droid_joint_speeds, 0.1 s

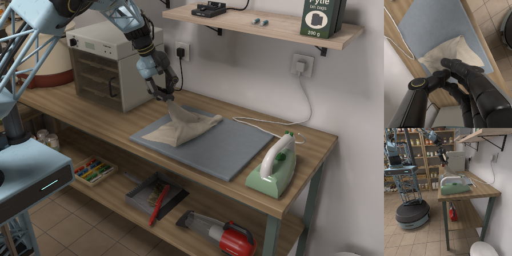R joints -36 37 66 109 -62 54 -103, 165 675 1060, 20 29 -94, -54 -76 -35, 0, tips 0 -5 174, 30 -8 173, 0 15 180, -30 -8 173. Torso joints 489. Camera 965 -274 1631, -51 70 -50, 81 59 0

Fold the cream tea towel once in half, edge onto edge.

[0.10, 0.04, 0.05, 0.04, -0.05, -0.08, -0.22, 1.00, 0.000, 0.000, 0.000, 0.000, 0.000, 0.000, 0.000, 0.000, 0.000, 0.000, 0.000, 0.000, -0.001]
